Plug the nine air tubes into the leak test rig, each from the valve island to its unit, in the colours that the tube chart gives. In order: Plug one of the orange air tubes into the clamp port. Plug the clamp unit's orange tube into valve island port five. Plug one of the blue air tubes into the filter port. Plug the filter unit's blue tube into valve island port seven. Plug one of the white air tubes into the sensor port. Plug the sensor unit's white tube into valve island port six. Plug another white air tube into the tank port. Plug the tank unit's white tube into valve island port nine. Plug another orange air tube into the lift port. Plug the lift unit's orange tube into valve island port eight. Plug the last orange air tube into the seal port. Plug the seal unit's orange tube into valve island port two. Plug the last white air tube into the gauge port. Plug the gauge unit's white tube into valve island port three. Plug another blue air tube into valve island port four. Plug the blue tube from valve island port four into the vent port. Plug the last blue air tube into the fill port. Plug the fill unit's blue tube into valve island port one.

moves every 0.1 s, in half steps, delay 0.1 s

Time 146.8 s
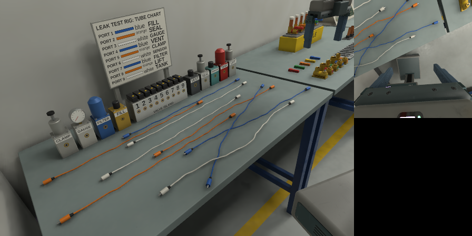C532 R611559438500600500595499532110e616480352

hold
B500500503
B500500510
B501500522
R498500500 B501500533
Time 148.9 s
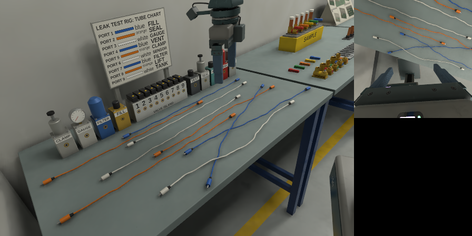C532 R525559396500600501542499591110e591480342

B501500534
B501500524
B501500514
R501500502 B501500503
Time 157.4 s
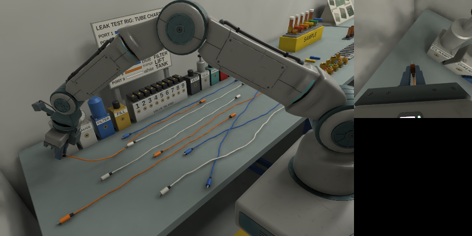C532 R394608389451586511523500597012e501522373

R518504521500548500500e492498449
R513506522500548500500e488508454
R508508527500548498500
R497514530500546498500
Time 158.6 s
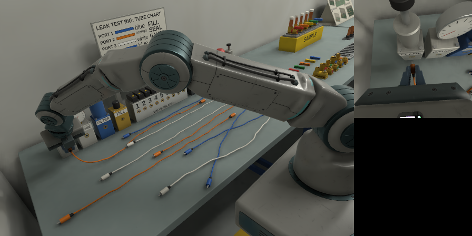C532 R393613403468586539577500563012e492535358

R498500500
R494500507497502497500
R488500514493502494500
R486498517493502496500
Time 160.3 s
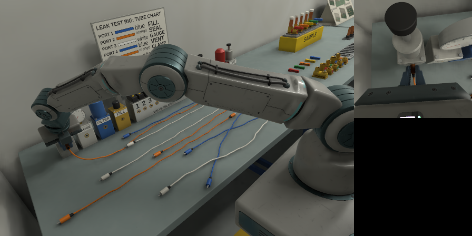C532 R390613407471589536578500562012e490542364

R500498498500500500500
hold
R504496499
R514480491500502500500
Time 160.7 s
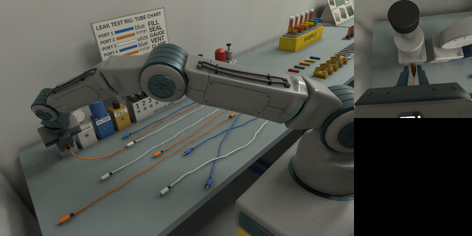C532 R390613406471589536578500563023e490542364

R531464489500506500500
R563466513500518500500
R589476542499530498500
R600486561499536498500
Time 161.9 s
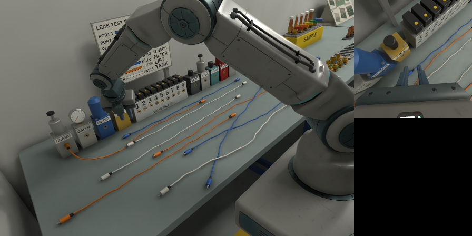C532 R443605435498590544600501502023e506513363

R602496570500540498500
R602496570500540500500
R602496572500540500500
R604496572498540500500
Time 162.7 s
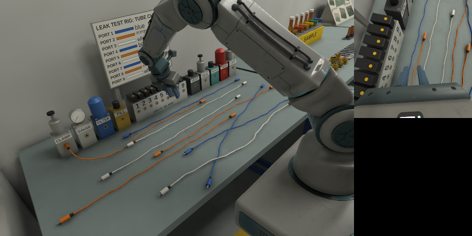C532 R488604466524590536582501443023e513510378

R595516566500534500500
R578540554500522500500
R558558541500512500500
R538556523
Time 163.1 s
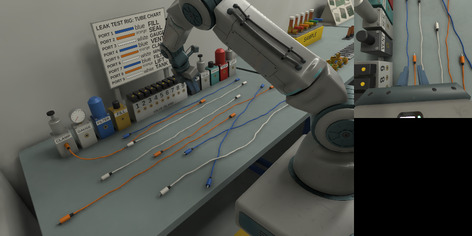C532 R509608480531591529566501425023e515513389

R521544513
R509522506
R504508501
hold
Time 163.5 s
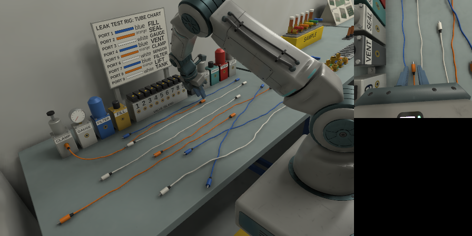C532 R514617483532591528565501424023e514518395

R502498500
R501502502
R502516500500502500500
R500530500498504500500
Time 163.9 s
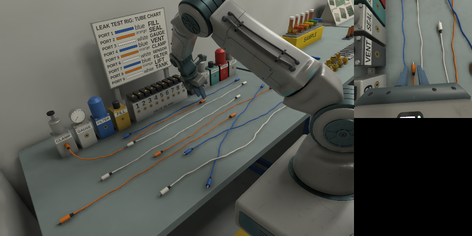C532 R515618484532591528565501424023e514518395

R500530500
R500522500
R500510498
R500504498500500500477
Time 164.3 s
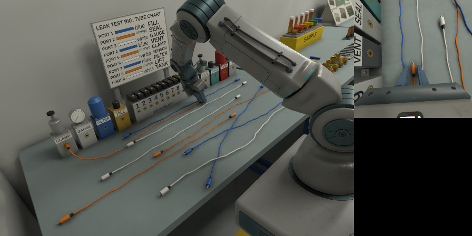C532 R515623484533591527563500423023e512522397

R500502500
hold
hold
R500496500
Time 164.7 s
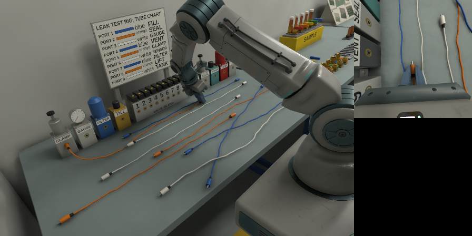C532 R515624483533591527563500423011e512522397

R494480499
R487458495
R476436488500492500500
R469426484500482500500
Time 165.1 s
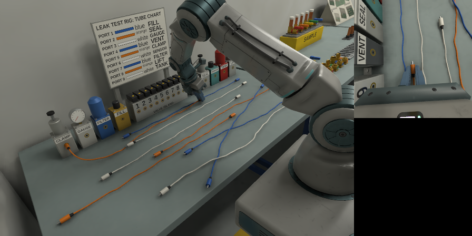C532 R513619483533591527564500423011e513520395

R464444479500470498500
R461470474500458498500
R461490472500454500500
R467498474500452500500
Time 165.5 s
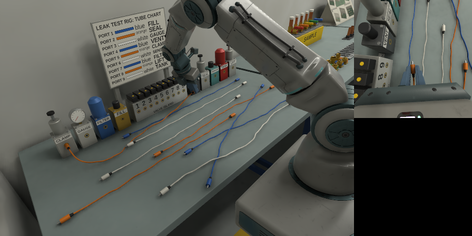C532 R506608479527590533579500439011e516511388

R469502474500452500500
R467502474500452502500
R467502474500452502500
R467502476500454500500
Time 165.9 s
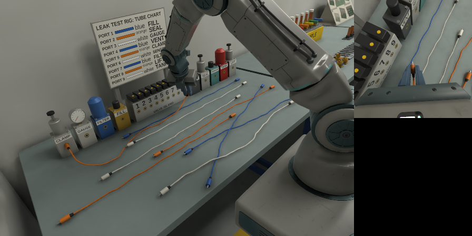C532 R498608473513590541596500471011e521505384

R467504476498454500500
R469504474498452500500
R469504476500452500500
R466504477500452502500
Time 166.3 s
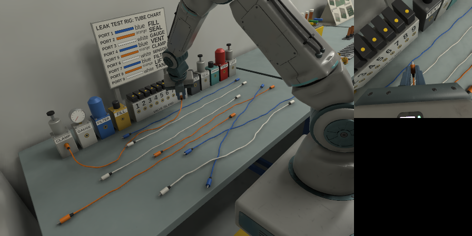C532 R491609467498591542600499507011e527500384

R464506485500452502500
R467510492500452500500
R464514504500454500500
R463518516498458501500
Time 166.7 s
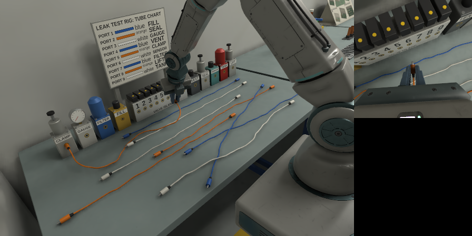C532 R484610464483590539591499542011e533499390

R467516527498470501500
R472510530500482502500
R484506517
R497502505500498500500
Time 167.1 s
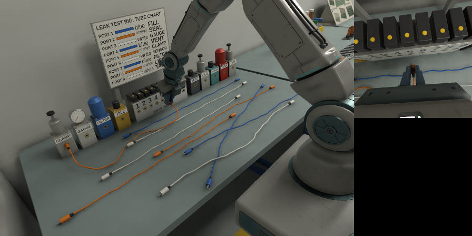C532 R476613469474591533578500562011e537503401

hold
R500500500
R498500501500498500500
R492500506
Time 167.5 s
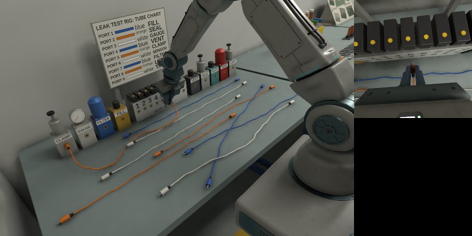C532 R476613470473591533578500563011e537504402

R488498514
R486498517
R483498519
R483500519
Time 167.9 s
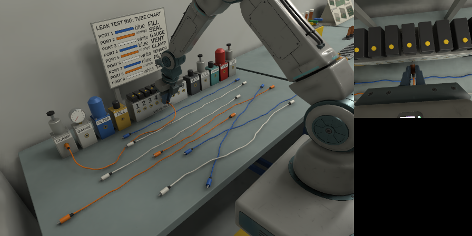C532 R473613472473591533577500564012e537505404

R483500521502500500500
R489500512
R500500500
hold
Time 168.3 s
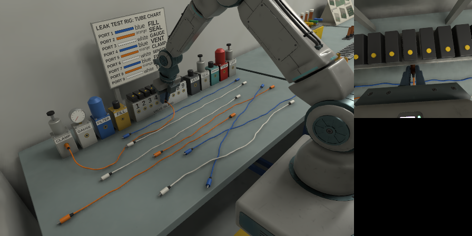C532 R472613474474591532577499564011e535507405

R503500497
hold
hold
R500500498500500500512
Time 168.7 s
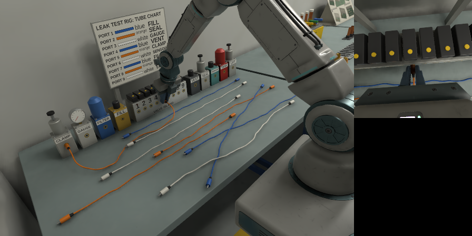C532 R472613474473590533577499564011e536507405

hold
hold
R500498498
R504490493500498500500
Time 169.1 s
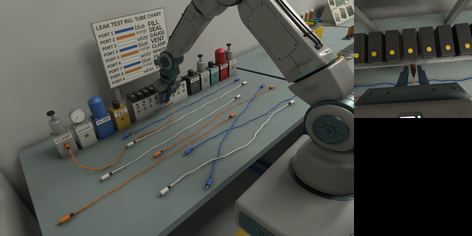C532 R472613474473590533577499564023e535507405

R511474480500496500500
R508464465500486500500
R491468453500468500500
R475480449498456500500
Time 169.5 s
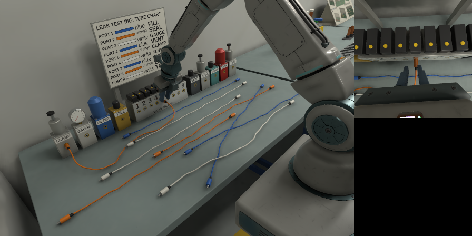C532 R473608468470590531572499570023e539502402

R465490448498452500500
R461494449500450500500
R460496451500450500500
R460496451498452500500
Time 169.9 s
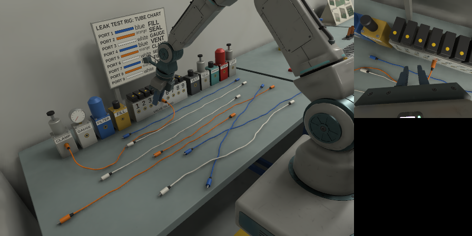C532 R465605457462590519542499591023e546501405

R460496451498452501500
R460496451500450502500
R462494452500450500500
R460494451500450500503
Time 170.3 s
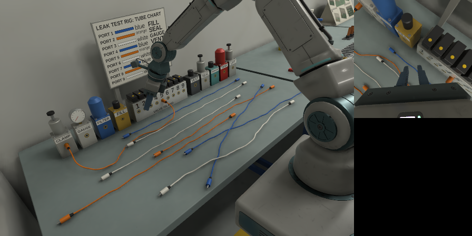C532 R457605446458591503505499600023e549505412

R460496451500452500500
R458502453500452502500
R453510449500452502500
R449528455500460500500
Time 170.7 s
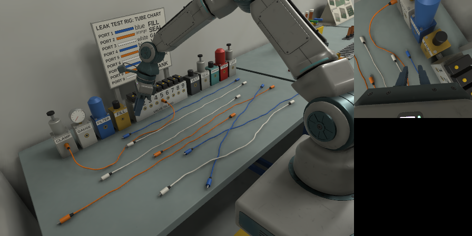C532 R447604436459591488469499595026e547512418

R448550467500472500500
R454558479498486500500
R468550488
R483532494500500502500
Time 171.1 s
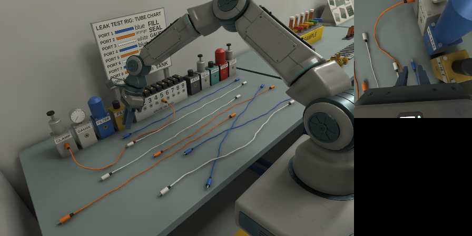C532 R437615430463591480452500588026e537523422

R494512499501500502500
hold
hold
R500500500
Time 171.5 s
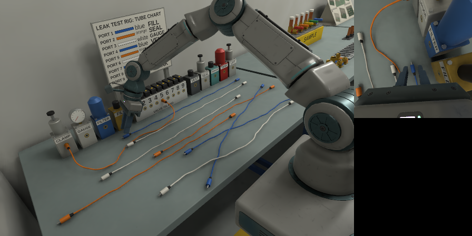C532 R435617429462591481452499588026e534526422

R500510500
R500524498
R500532498
R502526500
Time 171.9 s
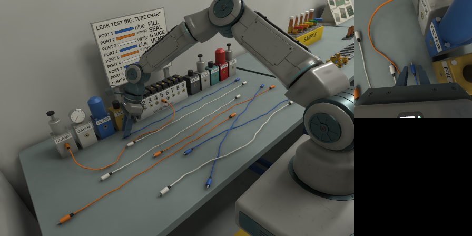C532 R435621429462590481452499588026e534527422

R502516500
hold
R500502500500498500474
hold
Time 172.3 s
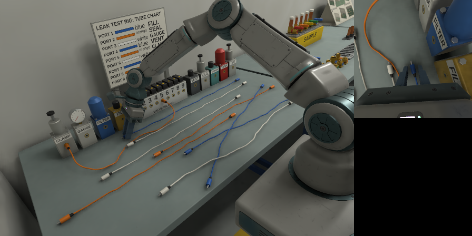C532 R436624429462590481452499588026e533529423

hold
hold
R500490498
R500470492
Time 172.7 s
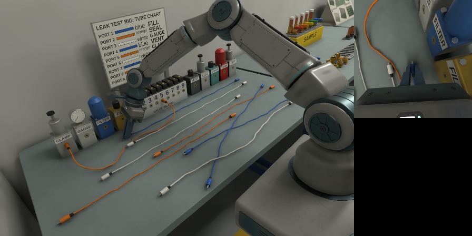C532 R436624429462591480451499587011e533530423

R500448484500506500500
R497432477499516498500
R495438476499526498500
R493460480500538500500
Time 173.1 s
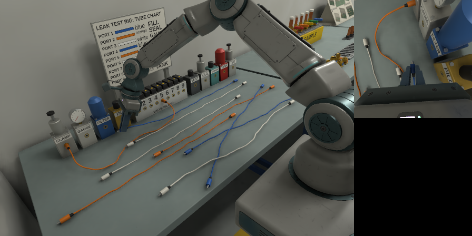C532 R435612425461591483459500591011e534522419

R492482484500544500500
R493492488500546500500
R492498490500548500500
R492500490500548500500
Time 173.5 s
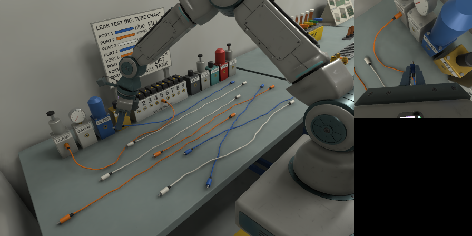C532 R433608422458590496491500600011e532512408

R492502490500548498500
R492504492500548498500
R489504493502548500500
R489504495502548500500
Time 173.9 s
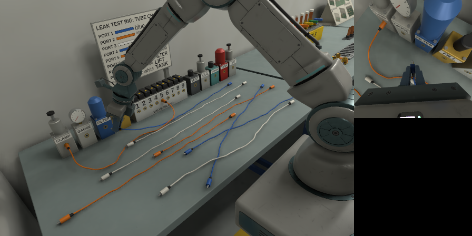C532 R431609420459591511527500596011e525507394

R488504499500548500500
R485508503500548500500
R482512508502546500500
R478514515502544500500e456532461
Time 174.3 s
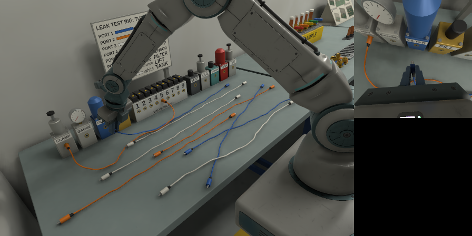C532 R428610420465590525559500580011e516507379

R476516523500538500500e459538482
R474514531500524500500
R480508524500512500500
R491502512
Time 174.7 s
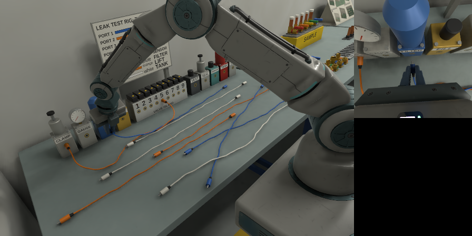C532 R423613425472590533577500564011e508514374

hold
hold
R500500500
R497500503
R491500510500502500500
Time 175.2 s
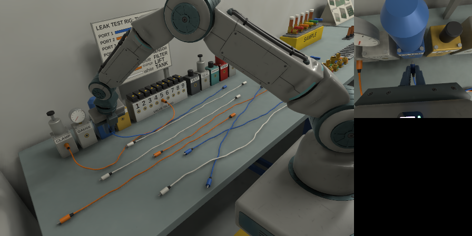C532 R422613426473590533577500564011e507516375

R486500515
R485500519500500498500
R485498519
R482498522
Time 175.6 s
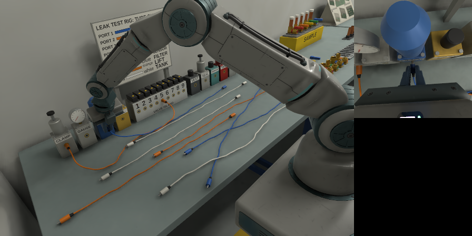C532 R420613429474591533578499563011e505519377

hold
R495500505
R501500496
R503500497
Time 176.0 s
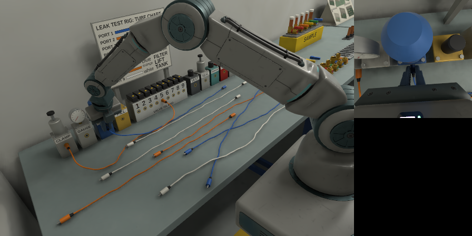C532 R419613430474591533578499563011e504520378

hold
hold
R503498497500500500512
hold
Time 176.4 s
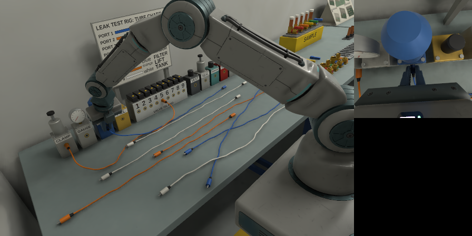C532 R419613431473590533577500563011e505520378

hold
R500500500
R505492495
R518474486500502500500
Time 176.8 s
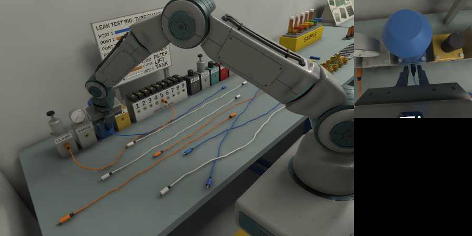C532 R419613430473590533577500563023e505519377

R542464496500508500500
R571470523500520500500
R589482550498528500500
R596490564498532500500
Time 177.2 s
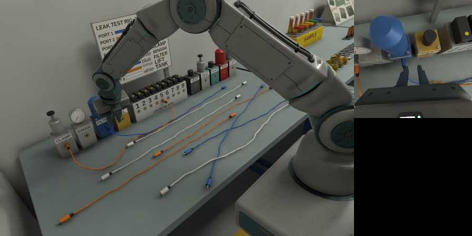C532 R430607432476590536583500555023e510512374

R598494571500534500500
R598498571500534498500
R598498571500534498500
R596496571500534500500
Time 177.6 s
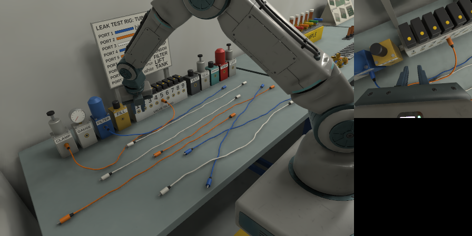C532 R452606447486591540595500533023e516506376

R598496571500534500500
R598496571500532500500
R596496571500532500500
R596498571500534500500
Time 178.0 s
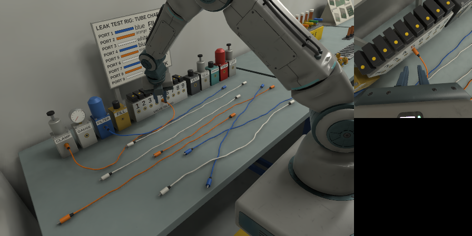C532 R473605462496591542600501508023e521503380

R598498571500534498500
R596498571500534498500
R596496571500534500500
R598496571500534500500
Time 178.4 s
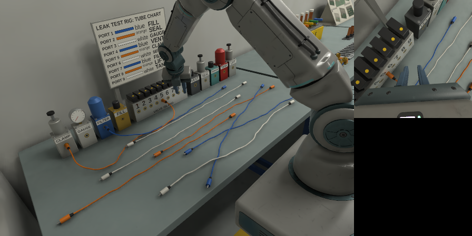C532 R495605477507591542598500482023e524504387

R598496571500534500500
R596498571500532500500
R596498571500532500500
R598498571500534500500
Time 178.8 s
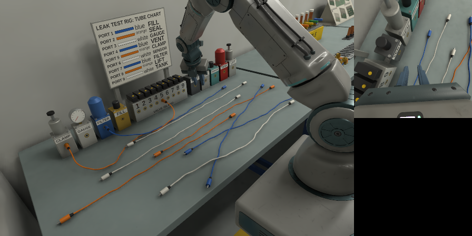C532 R516604492517591538591500458023e528506396

R595502568502532500500
R591510567502530499500
R578528560500522498500
R556552549500512500500
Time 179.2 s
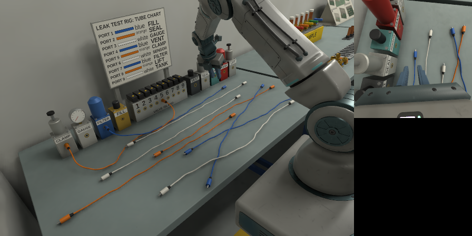C532 R537606507526590534578500438023e531512408

R537560536500506500500
R523550524
R511530513
R503512505
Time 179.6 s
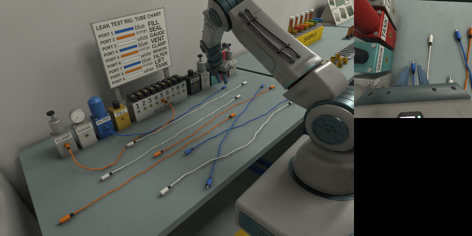C532 R544617514528591532576500435023e533522418

hold
hold
R502514499500506500500
R502528499500512498500
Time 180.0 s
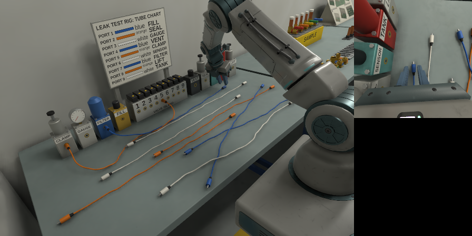C532 R544618514528591532576500434023e533523419

R500530498500510498500
R500522500
R500512498
R500504500500500500477
